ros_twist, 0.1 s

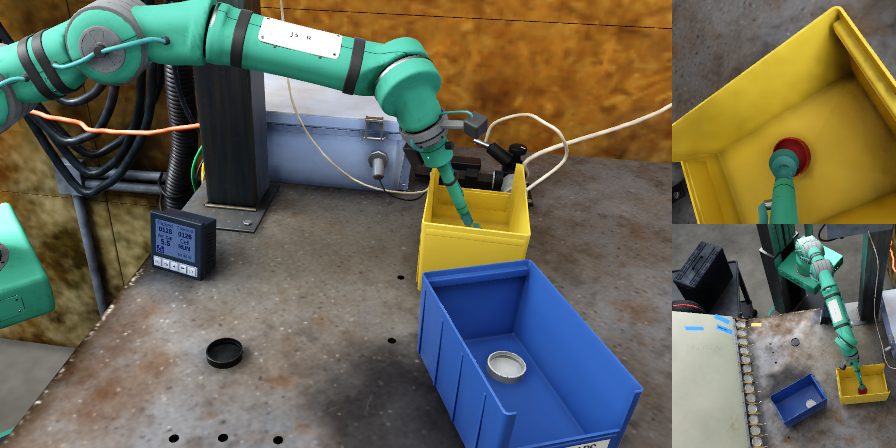R 770 -487 944, 44 -16 -88, -85 -40 -35, 40. Camera 90 -1052 1473, 50 70 -51, 82 -58 1

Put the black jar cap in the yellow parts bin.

twist: {linear: {x: -0.034, y: 0.026, z: 0.229}, angular: {x: -0.17, y: -0.21, z: -0.01}}
gripper: {position: 0.040}
